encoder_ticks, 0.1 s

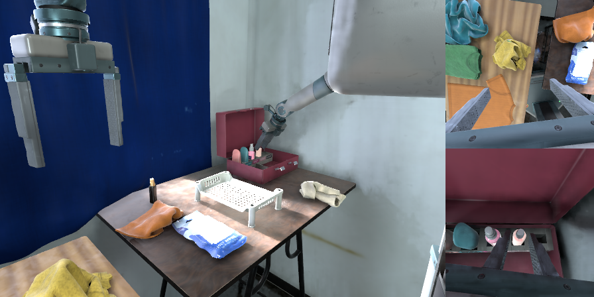R joints 21 70 -49 61 74 -24 16, 557 -803 98, 52 -23 -82, -40 -92 0, 39. L joints 77 46 -80 126 -97 96 -101, 483 199 342, 0 0 -100, 0 -100 0, 128. Torso joints 905. Base. Camera 70 455 461, 47 -84 -27, -87 -49 1
2291,2845,1492,2741,2890,1774,2231,39,2919,2568,1142,3484,942,3141,902,128,905,0,0,2048

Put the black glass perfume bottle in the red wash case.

2226,2943,1497,2904,2799,1781,2404,41,2919,2569,1142,3484,942,3140,902,128,905,0,0,2048
